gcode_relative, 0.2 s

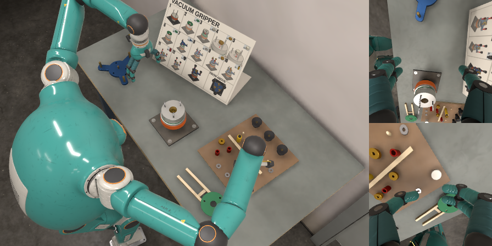R 478 -355 95, 0 1 -100, -47 -88 -1, 41, tips 0 -30 130, 12 28 130, -12 28 130. L 379 194 173, 1 0 -100, 98 17 1, 116, tips 0 67 145, 12 -66 147, -12 -66 146. Base. Camera 63 -672 1284, 25 44 -86, 87 -50 0

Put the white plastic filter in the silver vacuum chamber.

T1 G91 G1 X3.2 Y-15.0 Z-28.0 A0.0 B0.0 C0.0 S40.3
T2 G91 G1 X0.0 Y0.0 Z0.0 A0.0 B0.0 C0.0 S115.7
